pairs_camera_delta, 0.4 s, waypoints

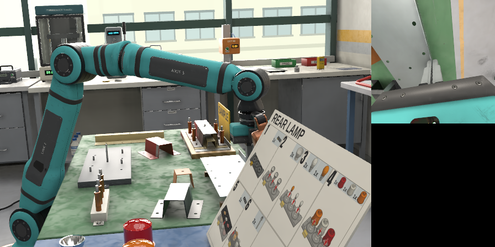R 179 117 1235, 4 98 21, 99 -6 10, 2. Camera 442, -4 -98 -21

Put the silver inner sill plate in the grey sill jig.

position x=-6 y=-13 z=+0 rotation rx=-0.1 ry=-0.1 rz=+0.6 grip=-2
